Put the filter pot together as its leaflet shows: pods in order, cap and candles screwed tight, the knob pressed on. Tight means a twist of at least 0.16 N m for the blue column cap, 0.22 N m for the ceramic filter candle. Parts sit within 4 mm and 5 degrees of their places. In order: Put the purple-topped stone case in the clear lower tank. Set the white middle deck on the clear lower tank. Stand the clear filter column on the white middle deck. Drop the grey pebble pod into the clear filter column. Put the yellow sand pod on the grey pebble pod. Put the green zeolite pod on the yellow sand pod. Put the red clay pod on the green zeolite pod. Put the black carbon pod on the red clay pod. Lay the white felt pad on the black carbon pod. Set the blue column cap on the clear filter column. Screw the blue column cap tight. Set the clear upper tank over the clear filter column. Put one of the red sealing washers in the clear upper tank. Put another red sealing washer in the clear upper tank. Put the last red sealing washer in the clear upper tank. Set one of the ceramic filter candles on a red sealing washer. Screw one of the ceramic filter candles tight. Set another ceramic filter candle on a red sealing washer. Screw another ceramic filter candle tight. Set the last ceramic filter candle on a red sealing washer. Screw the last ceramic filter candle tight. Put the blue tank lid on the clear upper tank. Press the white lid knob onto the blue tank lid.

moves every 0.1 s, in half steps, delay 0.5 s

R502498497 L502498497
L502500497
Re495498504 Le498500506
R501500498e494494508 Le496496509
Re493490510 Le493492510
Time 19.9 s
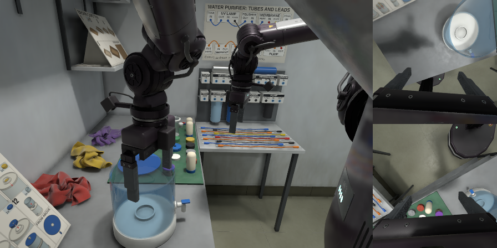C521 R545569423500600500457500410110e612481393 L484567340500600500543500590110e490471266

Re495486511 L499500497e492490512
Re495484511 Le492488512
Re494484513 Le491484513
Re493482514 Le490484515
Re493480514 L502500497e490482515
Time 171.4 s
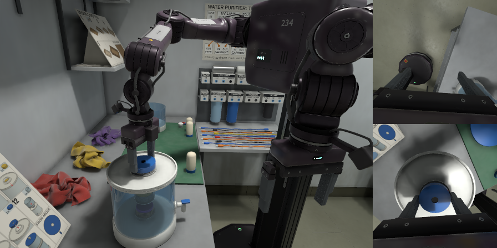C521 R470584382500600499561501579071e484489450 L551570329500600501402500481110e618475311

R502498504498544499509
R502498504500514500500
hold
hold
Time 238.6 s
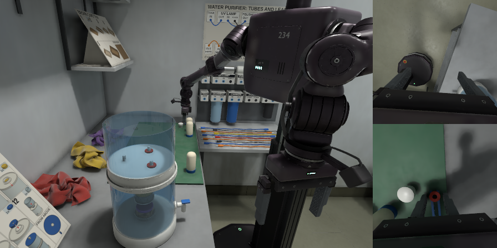C521 R499636600495600500499500600037e540529548 L551578329500600501402500481110e618482311

hold
R503496499500500500494
hold
R501494498500500500494
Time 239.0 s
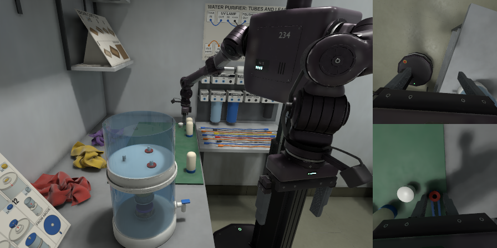C521 R499636600495600500499500600031e540529548 L551578329500600501402500481110e617482311

R502478497
R504458498e538486511
R504452501e538486509
R503458499e526484508
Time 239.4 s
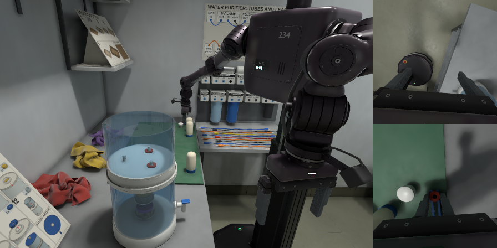C521 R499635601495600500499500600025e539529548 L551578329500600501402500481110e617482311

R501476498
hold
R500498500
hold
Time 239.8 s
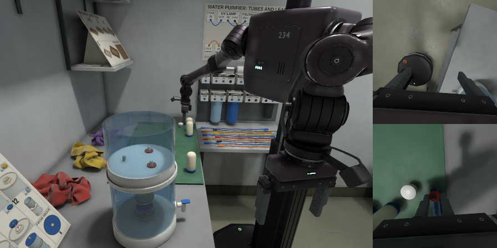C521 R499630600495600500499500600025e546527550 L551578329500600501402500481110e618482311

R502496497
R501484484
R498472467
R494466441
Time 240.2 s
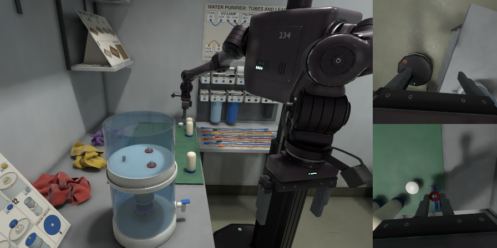C521 R499626600496600500499500600025e547525551 L551578329500600501402500481110e617482311

R489466417
R486468406e547478503
R485472401499498502500e532468507
R486476396499496502500e518460510
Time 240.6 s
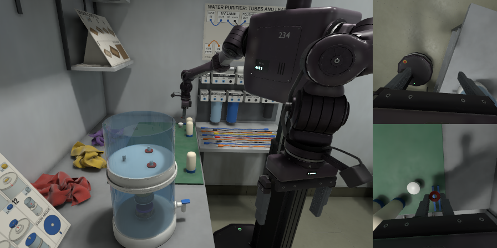C521 R499623598495600500499500600025e552524552 L551578329500600501402500481110e618482311

R486478396e504456512
R484476395498496499500e496468509
R486474396e487472508
R485472398e481480506
